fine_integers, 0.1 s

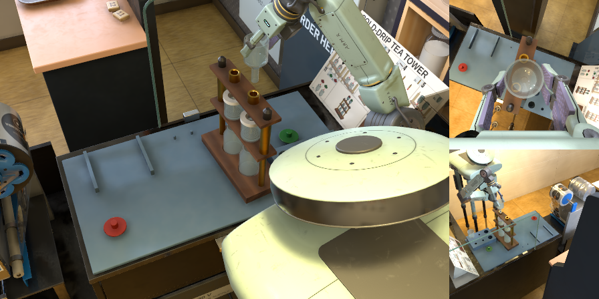R 626 -173 437, 49 10 -87, 21 -98 0, 56. Base. Camera -127 382 1111, 57 -35 -74, -53 -85 0
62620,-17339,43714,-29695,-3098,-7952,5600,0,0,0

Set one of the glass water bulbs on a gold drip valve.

60156,-15809,44314,-29696,-3090,-7914,4884,-4,-9,-6
